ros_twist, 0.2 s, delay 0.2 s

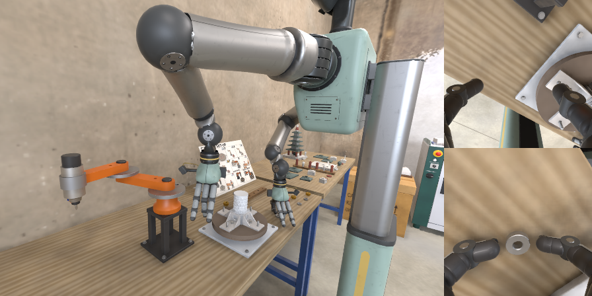R 234 -77 1, -7 6 -100, -77 64 9, 34, tips 0 -27 128, 23 101 130, 0 25 131, -23 102 129. L 304 330 180, 0 0 -100, 52 -85 0, 74, tips 0 47 145, 23 -101 131, 0 -45 146, -23 -101 131. Base. Camera -129 801 496, 62 -76 -19, -77 -64 4

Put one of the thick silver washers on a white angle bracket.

right_twist: {linear: {x: 0.000, y: 0.000, z: 0.000}, angular: {x: 0.00, y: 0.00, z: 0.00}}
right_gripper: {position: 0.032}
right_thumb: {thumb_x: 0.000, thumb_y: 0.013, thumb_z: -0.001}
right_index: {index_x: 0.000, index_y: 0.000, index_z: 0.000}
right_middle: {middle_x: 0.000, middle_y: -0.011, middle_z: -0.005}
right_ring: {ring_x: 0.000, ring_y: 0.000, ring_z: 0.000}
left_twist: {linear: {x: 0.000, y: 0.000, z: 0.000}, angular: {x: 0.00, y: 0.00, z: 0.00}}
left_gripper: {position: 0.075}
left_thumb: {thumb_x: 0.000, thumb_y: 0.000, thumb_z: 0.000}
left_index: {index_x: 0.000, index_y: 0.000, index_z: 0.000}
left_middle: {middle_x: 0.000, middle_y: 0.000, middle_z: 0.000}
left_ring: {ring_x: 0.000, ring_y: 0.000, ring_z: 0.000}
cmd_vel: {linear: {x: 0.000, y: 0.000}, angular: {z: 0.00}}
